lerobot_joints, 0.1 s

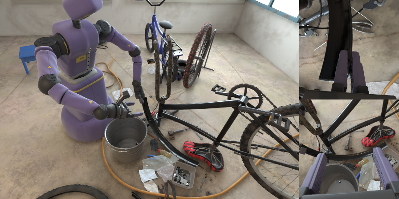R joints 104 35 -109 64 -2 39 -101, 565 -47 581, 29 88 -38, 95 -32 -1, 68. L joints 66 43 -118 69 29 -27 33, 337 270 253, 20 10 -98, -74 -64 -21, 5. Torso joints 6. Camera 941 -456 1158, -43 59 -68, 79 61 3
{"right_j1.pos": 104.1, "right_j2.pos": 35.1, "right_j3.pos": -108.7, "right_j4.pos": 64.0, "right_j5.pos": -2.1, "right_j6.pos": 38.8, "right_j7.pos": -100.8, "right_grip.pos": 100, "left_j1.pos": 65.6, "left_j2.pos": 43.2, "left_j3.pos": -117.9, "left_j4.pos": 69.4, "left_j5.pos": 28.9, "left_j6.pos": -27.3, "left_j7.pos": 33.3, "left_grip.pos": 7, "t1.pos": 6.2}

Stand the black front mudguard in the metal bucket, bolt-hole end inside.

{"right_j1.pos": 104.1, "right_j2.pos": 35.1, "right_j3.pos": -108.7, "right_j4.pos": 64.1, "right_j5.pos": -2.1, "right_j6.pos": 38.7, "right_j7.pos": -100.8, "right_grip.pos": 100, "left_j1.pos": 73.4, "left_j2.pos": 46.3, "left_j3.pos": -121.3, "left_j4.pos": 79.9, "left_j5.pos": 37.7, "left_j6.pos": -35.8, "left_j7.pos": 28.0, "left_grip.pos": 0, "t1.pos": 6.3}
